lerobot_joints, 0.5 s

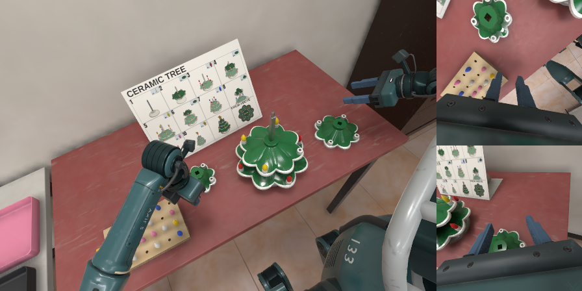R joints 109 94 -103 125 -91 37 4, 470 -311 949, 74 42 -53, 49 -87 -1, 65. L joints 105 62 -85 111 -76 104 -7, 403 277 945, 0 0 -100, -85 -52 0, 28. Torso joints 259. Base. Camera 128 231 1518, 56 -13 -82, -43 -89 -15
{"right_j1.pos": 109.0, "right_j2.pos": 93.5, "right_j3.pos": -103.1, "right_j4.pos": 125.2, "right_j5.pos": -90.7, "right_j6.pos": 37.3, "right_j7.pos": 4.1, "right_grip.pos": 59, "left_j1.pos": 105.0, "left_j2.pos": 61.9, "left_j3.pos": -85.4, "left_j4.pos": 111.5, "left_j5.pos": -76.3, "left_j6.pos": 103.7, "left_j7.pos": -6.8, "left_grip.pos": 25, "t1.pos": 258.6, "forward.pos": 0.0, "left.pos": 0.0, "turn_left.pos": 0.0}

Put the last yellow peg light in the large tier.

{"right_j1.pos": 109.0, "right_j2.pos": 93.5, "right_j3.pos": -103.0, "right_j4.pos": 125.2, "right_j5.pos": -90.8, "right_j6.pos": 37.3, "right_j7.pos": 4.1, "right_grip.pos": 59, "left_j1.pos": 100.0, "left_j2.pos": 71.1, "left_j3.pos": -85.6, "left_j4.pos": 109.2, "left_j5.pos": -82.0, "left_j6.pos": 102.0, "left_j7.pos": -38.1, "left_grip.pos": 25, "t1.pos": 258.5, "forward.pos": 0.0, "left.pos": 0.0, "turn_left.pos": 0.0}
